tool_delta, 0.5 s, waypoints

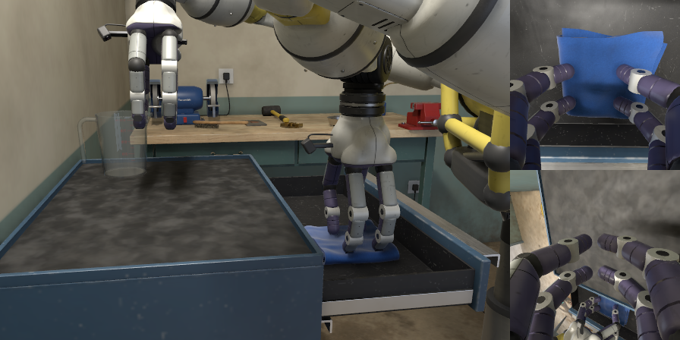R -194 114 898, 6 84 -54, -15 54 83, 7, tips 29 -16 235, 29 17 235, -29 17 235, -29 -17 234. L 202 346 875, 1 100 0, -16 0 99, 64, tips 30 45 235, 29 -45 235, -29 -46 234, -29 45 234. Camera 1242, 0 24 97, 100 0 0

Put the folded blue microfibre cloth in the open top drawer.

R500500500500500500501i500500500m500500500r500500500 L504506433500500500519t500510500i500490500m500491500r500510500
